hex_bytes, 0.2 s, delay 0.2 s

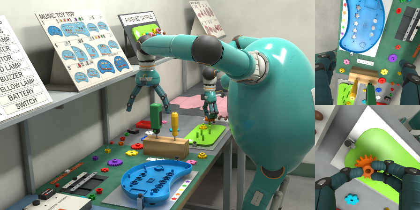R 248 613 2055, 0 100 0, 33 0 -95, 12, tips 0 -16 129, 12 14 131, -12 13 131. L -46 401 1496, -1 100 0, -98 -1 21, 126, tips 0 75 145, 12 -74 147, -12 -74 147. Base. Camera 677, -1 25 97, 100 3 0

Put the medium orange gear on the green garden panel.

7FE8038278017FF7B0FFF800800800800800800800800800800800800800800800000800800800800800800800800800800800800
